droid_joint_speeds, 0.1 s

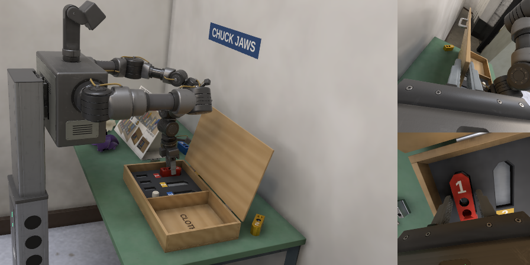R joints 92 7 -117 105 -66 -14 12, 478 -76 62, 17 -2 -99, -10 -100 0, 49. L joints 86 17 -92 62 -21 51 -96, 644 -47 323, -15 -96 -25, -96 8 26, 13. Torso joints 827. Base. Camera -341 -1518 880, 51 78 -35, 85 -51 12

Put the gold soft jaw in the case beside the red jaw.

[0.25, 0.08, 0.16, 0.22, -0.15, 0.20, 0.13, 0.56, 0.00, 0.00, 0.00, 0.00, 0.00, 0.00, 0.00, 0.88, 0.000, 0.000, 0.000, 0.00]
